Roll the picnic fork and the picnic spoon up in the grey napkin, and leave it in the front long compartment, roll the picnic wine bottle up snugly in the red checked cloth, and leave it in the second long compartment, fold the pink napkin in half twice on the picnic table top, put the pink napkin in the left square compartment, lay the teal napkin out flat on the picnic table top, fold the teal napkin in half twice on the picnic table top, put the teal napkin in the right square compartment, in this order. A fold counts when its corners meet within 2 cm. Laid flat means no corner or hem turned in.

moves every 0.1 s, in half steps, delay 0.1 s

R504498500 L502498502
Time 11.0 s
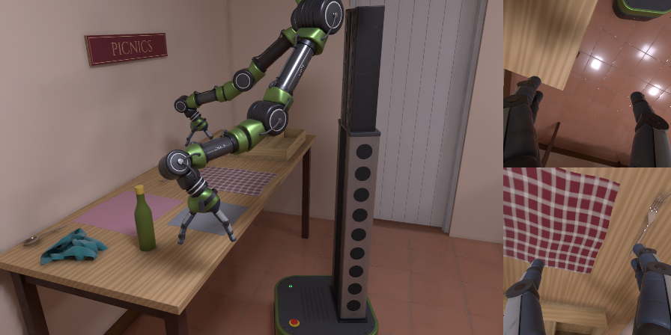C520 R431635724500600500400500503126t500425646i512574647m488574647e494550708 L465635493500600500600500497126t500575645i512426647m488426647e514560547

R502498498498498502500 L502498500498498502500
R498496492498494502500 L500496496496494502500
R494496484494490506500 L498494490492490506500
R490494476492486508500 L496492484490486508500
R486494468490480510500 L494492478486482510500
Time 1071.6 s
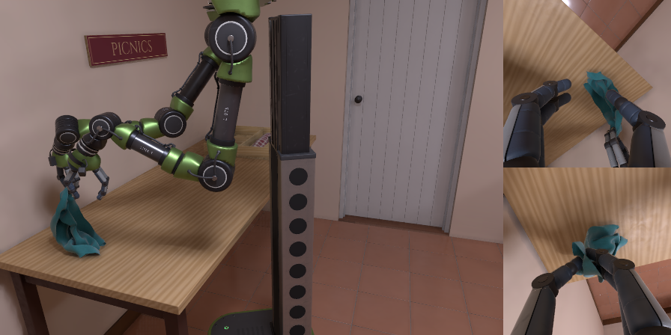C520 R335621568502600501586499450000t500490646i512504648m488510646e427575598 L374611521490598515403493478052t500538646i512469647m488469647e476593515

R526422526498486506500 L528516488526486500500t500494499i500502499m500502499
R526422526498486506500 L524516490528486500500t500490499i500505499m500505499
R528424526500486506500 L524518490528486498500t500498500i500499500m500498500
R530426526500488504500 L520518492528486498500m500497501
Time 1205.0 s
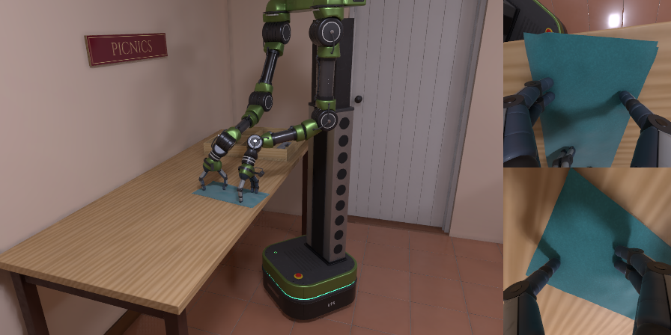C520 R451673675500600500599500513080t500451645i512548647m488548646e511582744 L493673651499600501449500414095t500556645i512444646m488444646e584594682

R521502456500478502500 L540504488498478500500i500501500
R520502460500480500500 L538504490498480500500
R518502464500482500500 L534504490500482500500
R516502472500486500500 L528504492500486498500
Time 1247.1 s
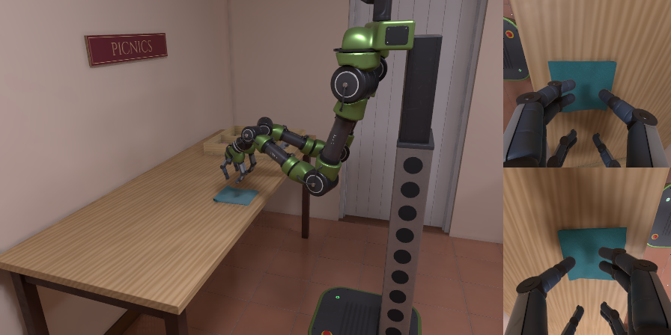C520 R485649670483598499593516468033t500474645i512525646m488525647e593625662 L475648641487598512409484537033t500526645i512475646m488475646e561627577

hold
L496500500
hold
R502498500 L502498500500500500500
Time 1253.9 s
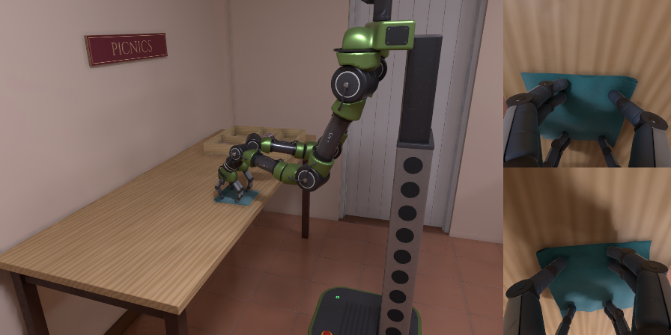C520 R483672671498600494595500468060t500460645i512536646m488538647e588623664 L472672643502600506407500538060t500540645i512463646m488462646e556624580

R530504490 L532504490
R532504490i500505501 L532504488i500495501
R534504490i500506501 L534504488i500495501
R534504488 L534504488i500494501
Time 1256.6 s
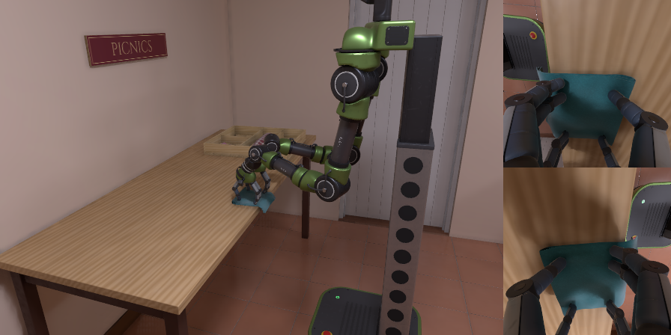C520 R502670664495600495594503467062t500460645i512541648m488538647e607629661 L492669636501600507407498537062t500540645i512459647m488462646e572630569

R514452492504500516500i500498499 L512452494506500514500
R518458492506500518500 L516458494508500518500
R522468490508500522500 L520468492508500522500
R528476490508500524500 L526476490508500524500
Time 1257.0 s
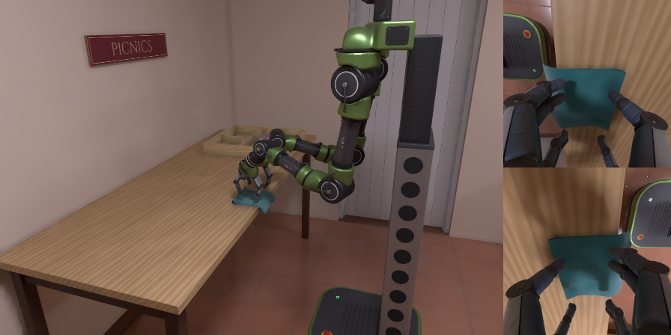C520 R504662663486599497594513467062t500460645i512539647m488538647e614630661 L493662635492599511408488537062t500540645i512460646m488462646e577631565

R532480488508500526500 L530480486508500524500
R534484488508500526500 L534482486508500526500
R534486488510500526500 L536486486510500526500
R536488488510500524500 L538488486510500526500
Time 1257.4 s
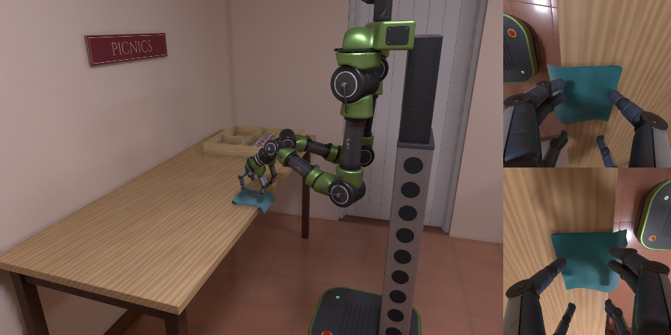C520 R509659661471596502591528468062t500460645i512539647m488538647e626631661 L498659633478596516410473536062t500540645i512460646m488462646e586631557

R536488486510500524500 L538488486510500526500
R538492486508500526500 L538490486510500526500
R536494488508500526500 L536494486508500524500
R536496488508500526500 L536496488508500524500
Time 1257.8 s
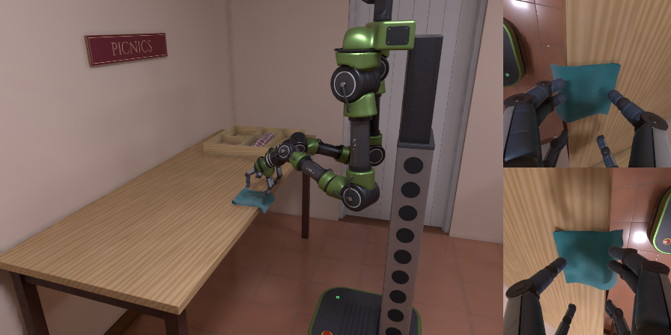C520 R514657659458590508586542470062t500460645i512539647m488538647e638630664 L503657631464591522416458534062t500540645i512460646m488462646e594630547

R534500488510500526500 L534500488508500526500
R534502488510500526500 L534502488510500526500
R536506486510500526500 L534508488510500526500
R536510484508500524500 L534512488510502526500
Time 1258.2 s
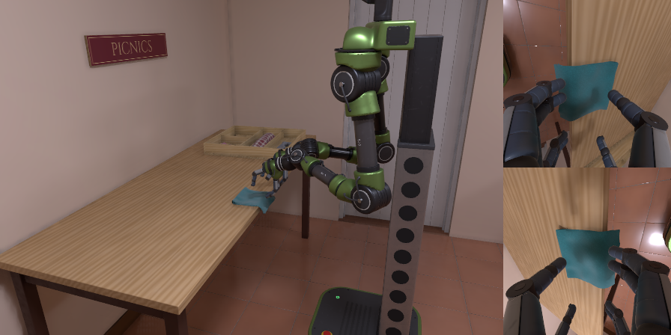C520 R519657657445583513578556473062t500460645i512539647m488538647e648628668 L508657629451583526422445531062t500540645i512460646m488462646e599627537

R538516484508500524500 L536516486510502526500
R536520486508500526500 L536520486508502526500
R536524486510500526500 L536522488508500524500
R534526488510498526500 L532526490510500526500
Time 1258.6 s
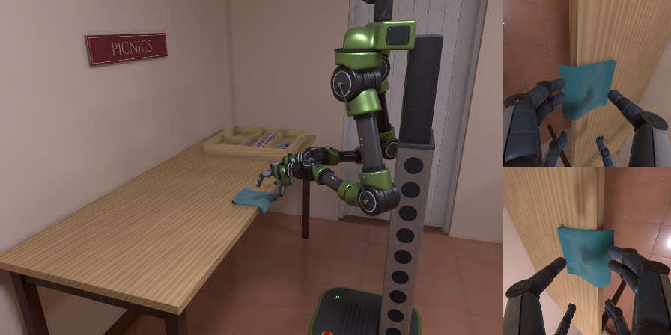C520 R525660655434573517569568476062t500460645i512539647m488538647e655626673 L514659626440574530431433528062t500540645i512460646m488462646e600624528

R530528490510498526500 L530530492510500526500
R526530490508498526500 L526532492510500526500
R522532490508500526500 L522532492510500526500
R516534492508500526500 L516532494510500526500
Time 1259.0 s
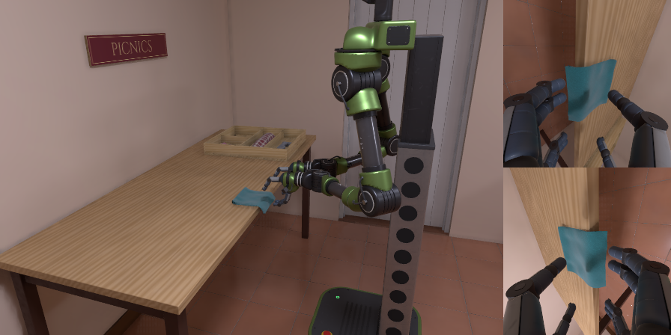C520 R530664653424562521559578480062t500460645i512539647m488538647e656624679 L518664625430563534442422524062t500540645i512460646m488462646e597623523

R508536494508500526500 L510534498510502526500
R504540496510500526500 L506538500508500526500
R502544498510500524500 L504544502508500526500
R500548500510500524500 L502548502508500524500
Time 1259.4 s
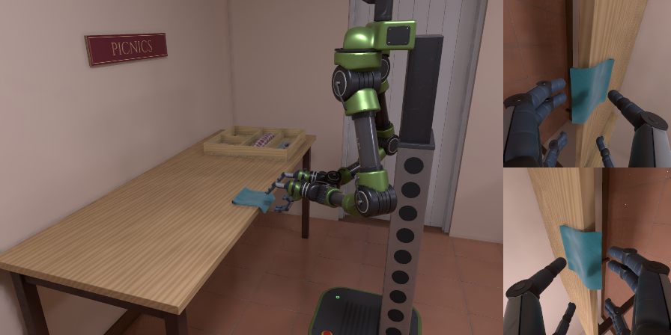C520 R531670652416549524546587485062t500460645i512539647m488538647e653625679 L520670624421549537454413519062t500540645i512460646m488462646e594624525

R496548500508500524500 L500548502508500524500
R492542502506500522500 L496542504508500522500
R488534502506500518500 L490532504506500518500
R478524508504500512500 L478524508504500512500
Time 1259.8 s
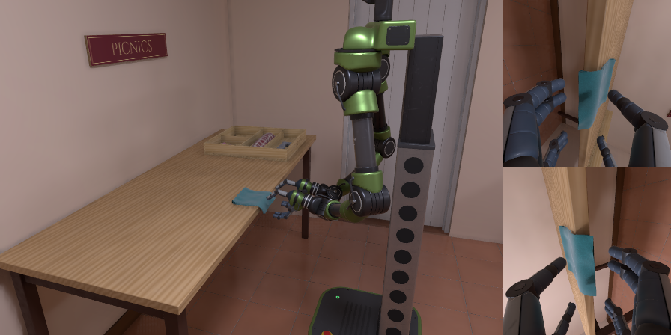C520 R530677653410536526534593489062t500460645i512539647m488538647e647628675 L519677625416536539467407515062t500540645i512460646m488462646e592627531

R470516512504500508500 L468516512504500508500
R466510512502500506500 L466512512
R472508512 L472508510
R482506508 L482504506500500502500
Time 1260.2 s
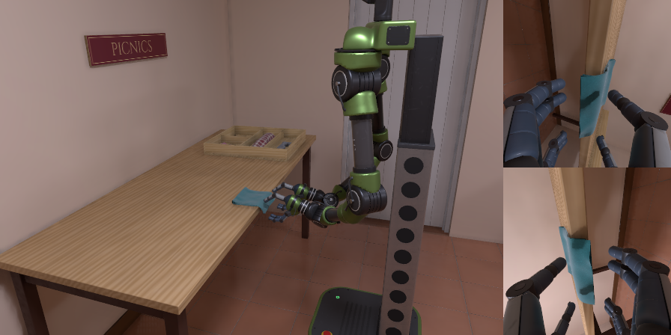C520 R525680654409531527529595491062t500460645i512539647m488538647e642629670 L514680627414532540471405513062t500540645i512460646m488462646e592628538

R492502504
hold
hold
hold
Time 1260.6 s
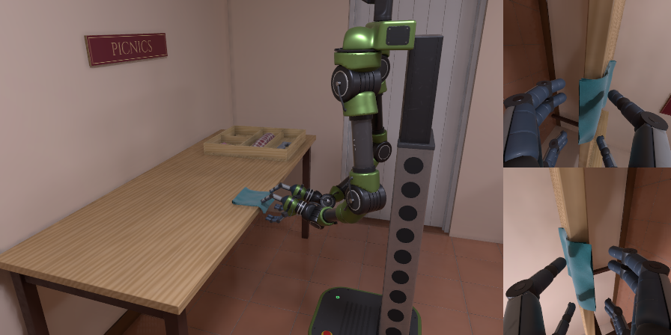C520 R524681655409530527529595491062t500460645i512539647m488538647e642629669 L513680627414531540472405513062t500540645i512460646m488462646e592629539

R498500500t500501500i500499500m500499500 L496498500t500499500i500501500m500501500
R494498502t500505500i500496500m500496500 L492498502t500495500i500504500m500504500
R488496504t500503500i500497500m500497500 L488498504t500497500i500503500m500503500
R486494506500502500500t500504500i500497500m500497500 L486498506t500496500i500503500m500503500
R484494508t500510499i500492499m500492499 L484496506t500490498i500508499m500508499
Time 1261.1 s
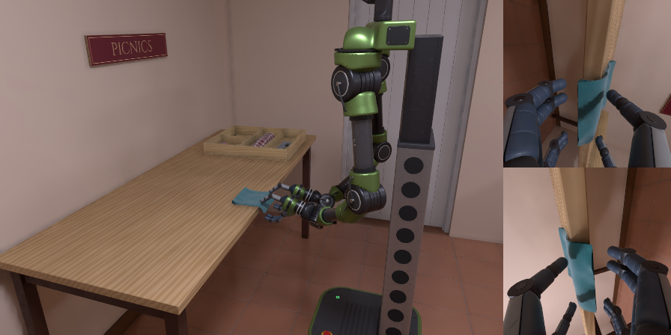C520 R522680656409531527529595491056t500463645i512537647m488536647e641629669 L511680628414531540472405513056t500537645i512463646m488464646e592629540

R484494510t500503500i500498500m500498500 L482496506t500498500i500502500m500501500
R484494508t500499500 L482496504t500501500
R484494506 L482498504
R484494506m500502500 L484498504
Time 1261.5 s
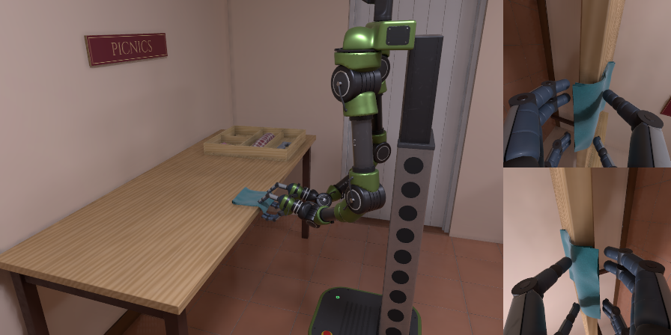C520 R519680657409531527529595491049t500467645i512534647m488533646e640630668 L508680629414531540472405513050t500534645i512466646m488467646e593629542

R486496506 L488498504
L492498504
hold
hold
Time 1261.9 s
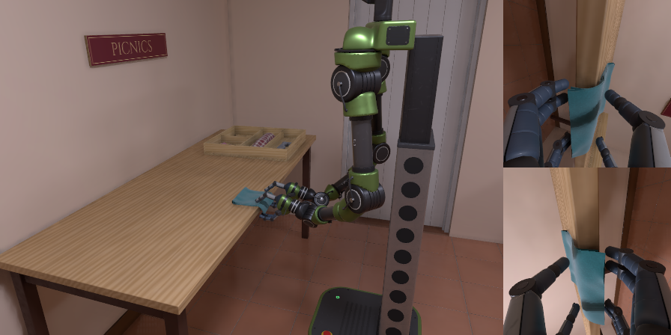C520 R517679658409531527529595491052t500465645i512534647m488534646e639630667 L506680630414531540472405513052t500535645i512466646m488466646e593629543

hold
hold
R502498498 L504496498
R502496498502500500500 L504494498
R504492496 L508492496
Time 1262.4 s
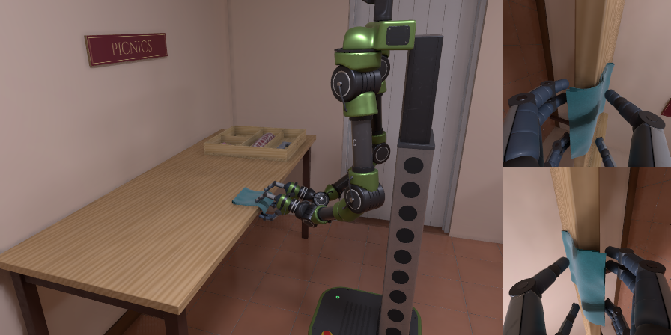C520 R517679658409531527529595491052t500465645i512534647m488534646e639630667 L506679630414531540472405513052t500535645i512466646m488466646e593629543

R504490496 L508490498500500502500
R504488496 L508488498
R502486498 L506488498
R502486500 L506486498
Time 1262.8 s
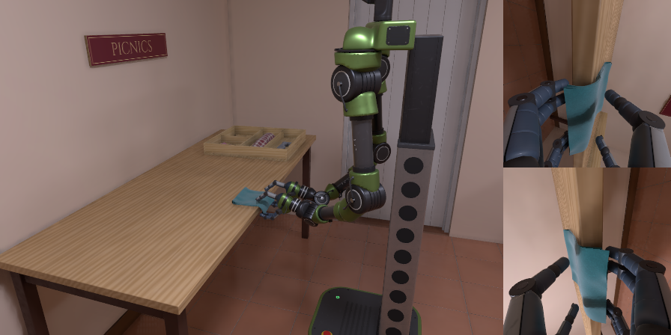C520 R518677658409530528529595491052t500465645i512534647m488534646e640630667 L507677629413530540472405513052t500535645i512466646m488466646e593629541

R502488500 L504486498
R502488500 L504484500
R502486500 L502484500
R502486500 L502486500
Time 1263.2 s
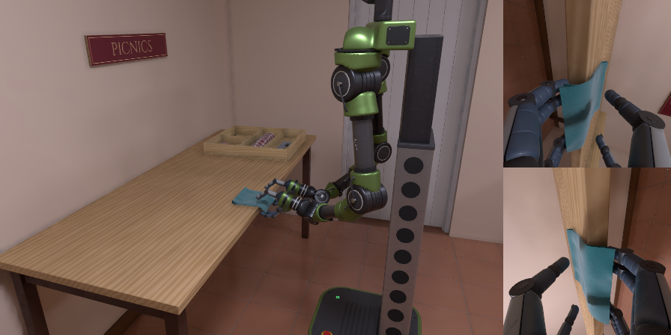C520 R518675658409530528529595492052t500465645i512534647m488534646e642629668 L508675629413530540473405513052t500535645i512466646m488466646e594629540

R504486500 L504486500
R504486500 L504486498
R504486498 L506486498
R504486498 L504484498
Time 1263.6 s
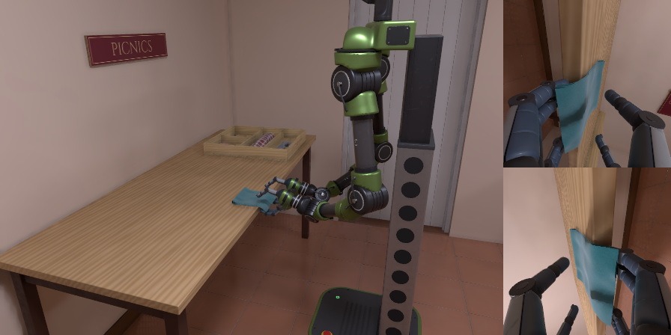C520 R518673658409531528529595491052t500465645i512534647m488534646e643629668 L508673629414530540472405513052t500535645i512466646m488466646e594628538

R504488498 L504484498
R504488498 L502484498
R504490498 L502486498
R504490500 L502488500
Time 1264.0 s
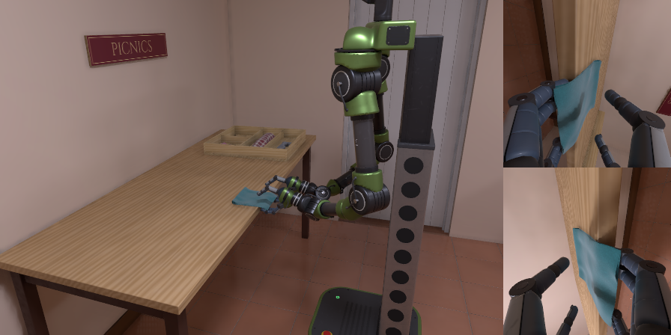C520 R518671657409530528529595492052t500465645i512534647m488534646e644629669 L508670629414530540473405513052t500535645i512466646m488466646e595628537

L502492498
R502496500
hold
hold
L502498500
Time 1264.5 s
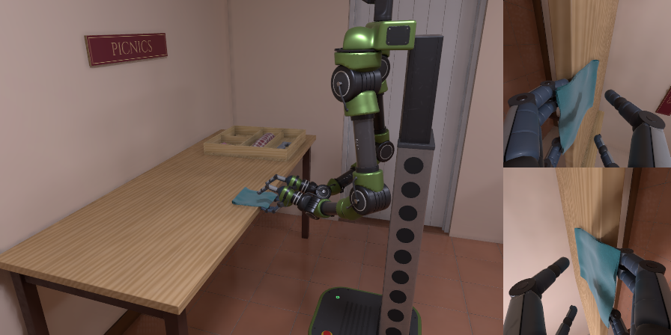C520 R519670657409530528529595492052t500465645i512534647m488534646e645629669 L509669629413530540473405513052t500535645i512466646m488466646e595628536

hold
Rt500508500i500492500m500492500 L500498500t500492500i500508500m500508500
R500498500t500512500i500488500m500488500 Lt500488500i500512500m500511500
R500496502i500488500m500488500 L498498500i500512500m500511500
Rt500502500i500498500m500498500 L498498502t500498500i500502500m500501500
R500496502t500507499i500494499m500494499 L496498504t500494498i500505499m500505499
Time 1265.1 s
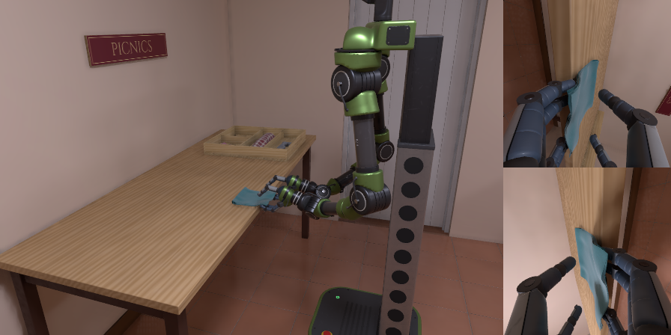C520 R519670658409530528529595492031t500476645i512523647m488524647e645629669 L508669629414530540473405513031t500524645i512476646m488476646e595628537

R498496502t500501500i500498500m500498500 Lt500499500i500501500m500500501
R496496502500500498500t500507498i500493498m500493498 L496498502t500494499i500506499m500505499
R496496500t500500501i500499501m500499501 L498498502t500491497i500508498m500508498
R498496500t500504499i500497499m500498499 L498498502t500500501i500501500m500501500
